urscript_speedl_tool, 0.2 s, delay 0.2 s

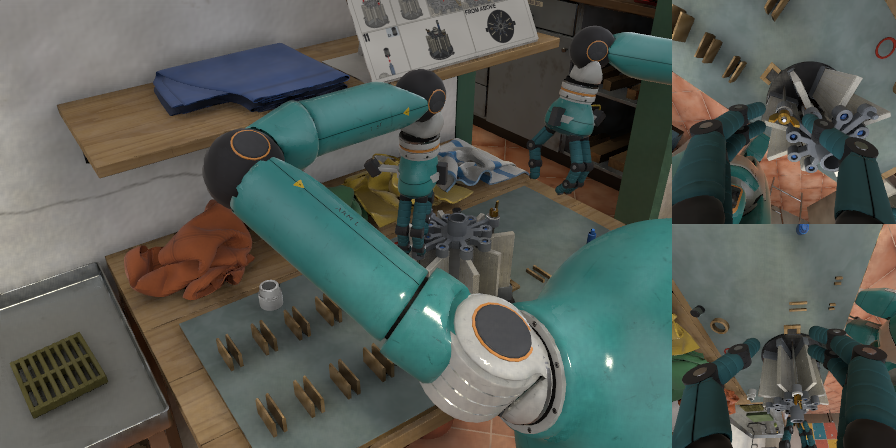R 356 560 1012, -22 97 -13, 51 0 -86, 53, tips 0 -36 145, 12 35 146, -12 35 146. L 96 552 833, 0 100 0, 36 0 93, 40, tips 0 29 146, 12 -28 147, -12 -28 147. Base. Camera 753, -3 53 85, 100 6 0

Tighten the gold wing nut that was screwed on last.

speedl(in_tool([0.000, 0.000, 0.000, 0.00, 0.00, 0.00]), a=5) # right
rq_move(147) # right
set_thumb([0.000, 0.000, 0.000]) # right
set_index([0.000, 0.000, 0.000]) # right
set_middle([0.000, 0.000, 0.000]) # right
speedl(in_tool([0.015, -0.003, 0.000, 0.00, 0.00, -0.41]), a=5) # left
rq_move(172) # left
set_thumb([0.000, 0.000, 0.000]) # left
set_index([0.000, 0.000, 0.000]) # left
set_middle([0.000, 0.000, 0.000]) # left
set_base([0.000, 0.000, 0.00])
